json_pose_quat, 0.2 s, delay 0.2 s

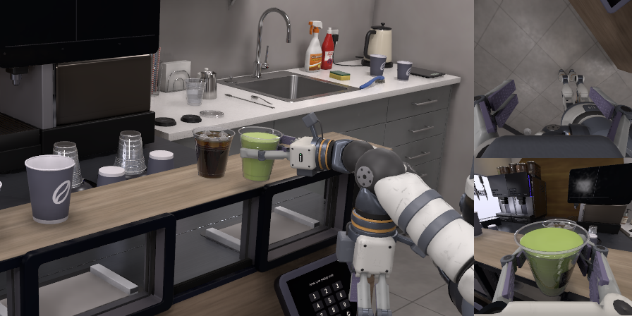R 481 -372 89, 89 -44 -10, -44 -90 0, 77. L 336 220 8, 0 0 -100, 0 -100 0, 120. Camera 560 1255 567, -2 -96 -29, -100 1 6
{"right": {"position": [0.481, -0.372, 0.089], "rotation": [0.151, 0.723, -0.169, 0.653], "gripper": 0.077}, "left": {"position": [0.336, 0.220, 0.008], "rotation": [0.001, 1.000, 0.001, 0.000], "gripper": 0.120}}

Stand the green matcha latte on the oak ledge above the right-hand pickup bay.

{"right": {"position": [0.443, -0.466, 0.090], "rotation": [0.155, 0.722, -0.172, 0.651], "gripper": 0.072}, "left": {"position": [0.336, 0.221, 0.008], "rotation": [0.000, 1.000, 0.001, 0.001]}}
